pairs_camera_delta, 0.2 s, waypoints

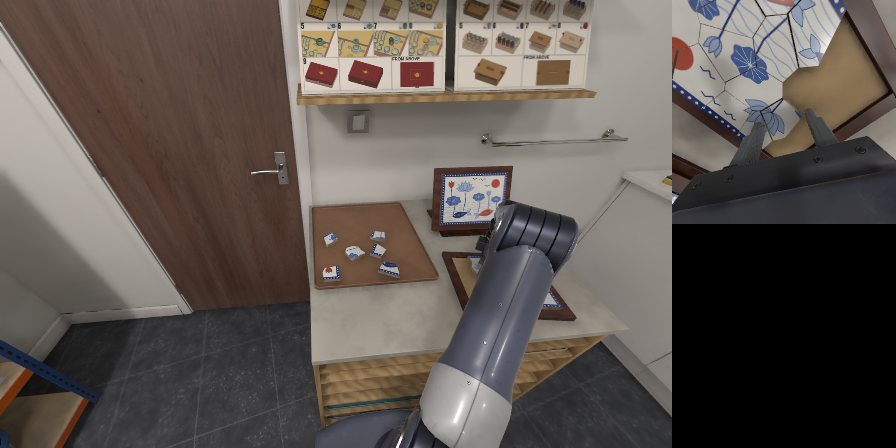R 485 146 819, 0 78 63, -50 55 -67, 60. Base. Camera 1492, 0 -77 -63

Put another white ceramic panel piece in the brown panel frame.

position x=+0 y=-7 z=-6 rotation rx=+0.1 ry=+0.0 rz=+0.0 | base forward=+0 left=+0 turn_left=+0.0
